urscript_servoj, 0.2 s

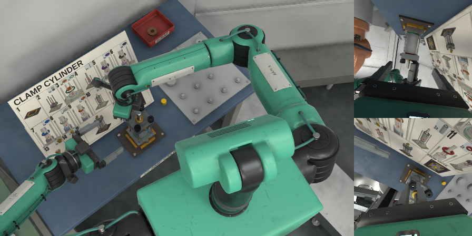R joints 74 13 -89 99 -106 90 35, 502 47 150, 0 0 -100, 77 -64 0, 19. L joints 44 64 -84 114 -5 21 55, 464 134 137, 26 -94 -21, 96 26 0, 110. Torso joints 762. Base. Camera -90 230 1436, 36 -22 -91, -46 -89 4
servoj([1.2917, 0.2303, -1.5527, 1.7213, -1.8458, 1.5630, 0.6075]) # right
rq_move(210) # right
servoj([0.7748, 1.1131, -1.4732, 1.9895, -0.0858, 0.3614, 0.9567]) # left
rq_move(1) # left
set_torso([0.762])
set_base([0.000, 0.000, 0.0000])

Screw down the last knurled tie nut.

servoj([1.2880, 0.2290, -1.5508, 1.7186, -1.8481, 1.5652, 0.6405]) # right
rq_move(230) # right
set_base([0.000, 0.000, 0.0002])
